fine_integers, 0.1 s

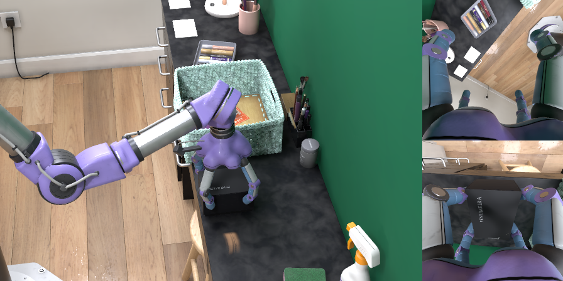R 602 -442 60, 2 -8 -100, 91 42 -2, 114, tips 0 -68 178, 68 6 178, 6 66 178, -65 -6 178. L 785 180 338, 0 0 -100, -45 -89 0, 195, tips 0 110 179, 110 0 179, 0 -110 179, -110 0 179. Camera -45 -1481 1367, 37 63 -68, 86 -50 0
60200,-44238,6011,16557,25968,-951,11448,0,-6846,17816,6820,612,17835,605,6562,17828,-6511,-608,17803,78523,18036,33789,-30556,7248,-24,19540,0,10977,17882,10986,-4,17877,-1,-10985,17878,-10986,-3,17877

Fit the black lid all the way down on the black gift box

60196,-44240,5535,16555,25937,-929,9892,200,-5149,17517,3929,-1692,17135,-1656,4043,17220,-3988,1686,17110,78518,18035,33792,-30559,7251,-23,19540,0,10979,17881,10987,-4,17877,-1,-10986,17877,-10987,-3,17877
